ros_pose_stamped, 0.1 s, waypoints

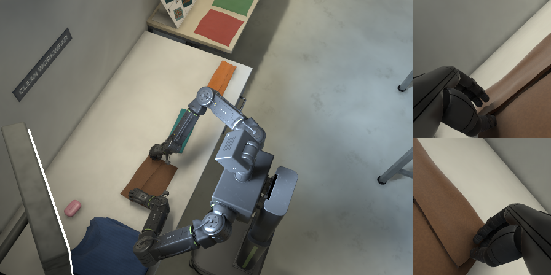R 529 -112 834, -1 0 -100, 99 15 0, 6, tips 12 30 105, 18 49 105, 3 49 105, -11 49 102, -23 51 92. L 531 109 823, 48 -5 -88, -87 9 -48, 22, tips 12 -23 104, 17 -57 106, 3 -57 106, -11 -56 102, -24 -59 92. Base. Camera -8 613 2641, 17 -46 -87, -92 -39 3
right_pose: {position: {x: 0.5286, y: -0.1118, z: 0.8336}, orientation: {x: -0.653, y: -0.757, z: 0.001, w: 0.002}}
right_gripper: {position: 0.0058}
right_thumb: {thumb_x: 0.0123, thumb_y: 0.0302, thumb_z: 0.1049}
right_index: {index_x: 0.0178, index_y: 0.0486, index_z: 0.1054}
right_middle: {middle_x: 0.0033, middle_y: 0.0485, middle_z: 0.1053}
right_ring: {ring_x: -0.0105, ring_y: 0.0493, ring_z: 0.1022}
right_little: {little_x: -0.0231, little_y: 0.0509, little_z: 0.0918}
left_pose: {position: {x: 0.5310, y: 0.1090, z: 0.8226}, orientation: {x: -0.649, y: 0.719, z: -0.184, w: 0.164}}
left_gripper: {position: 0.0220}
left_thumb: {thumb_x: 0.0125, thumb_y: -0.0227, thumb_z: 0.1044}
left_index: {index_x: 0.0170, index_y: -0.0571, index_z: 0.1064}
left_middle: {middle_x: 0.0033, middle_y: -0.0575, middle_z: 0.1059}
left_ring: {ring_x: -0.0106, ring_y: -0.0555, ring_z: 0.1021}
left_little: {little_x: -0.0245, little_y: -0.0592, little_z: 0.0924}
base: {forward: 0.0000, left: 0.0000, turn_left: 0.000}

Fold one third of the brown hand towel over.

right_pose: {position: {x: 0.5284, y: -0.1120, z: 0.8329}, orientation: {x: -0.651, y: -0.759, z: 0.002, w: 0.003}}
right_gripper: {position: 0.0059}
right_thumb: {thumb_x: 0.0123, thumb_y: 0.0300, thumb_z: 0.1050}
right_index: {index_x: 0.0178, index_y: 0.0488, index_z: 0.1055}
right_middle: {middle_x: 0.0033, middle_y: 0.0483, middle_z: 0.1055}
right_ring: {ring_x: -0.0105, ring_y: 0.0495, ring_z: 0.1022}
right_little: {little_x: -0.0230, little_y: 0.0510, little_z: 0.0917}
left_pose: {position: {x: 0.5302, y: 0.1097, z: 0.8223}, orientation: {x: -0.648, y: 0.719, z: -0.188, w: 0.170}}
left_gripper: {position: 0.0339}
left_thumb: {thumb_x: 0.0126, thumb_y: -0.0147, thumb_z: 0.1040}
left_index: {index_x: 0.0179, index_y: -0.0605, index_z: 0.1051}
left_middle: {middle_x: 0.0031, middle_y: -0.0608, middle_z: 0.1053}
left_ring: {ring_x: -0.0109, ring_y: -0.0610, ring_z: 0.1018}
left_little: {little_x: -0.0229, little_y: -0.0627, little_z: 0.0918}
base: {forward: 0.0009, left: 0.0000, turn_left: 0.000}
